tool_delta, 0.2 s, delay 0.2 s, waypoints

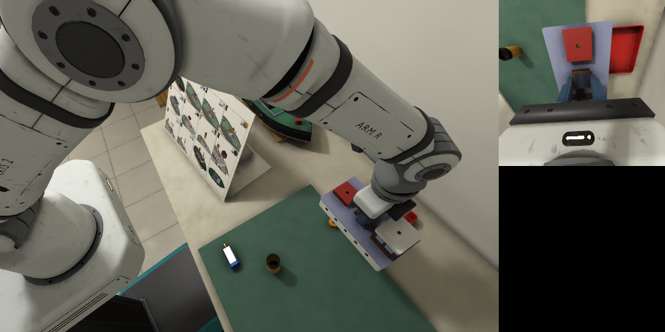R 200 507 209, -1 100 1, 86 0 51, 31. Base. Camera 675, -8 82 57, 99 10 0

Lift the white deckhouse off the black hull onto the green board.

R409457539500499500489 B500500500
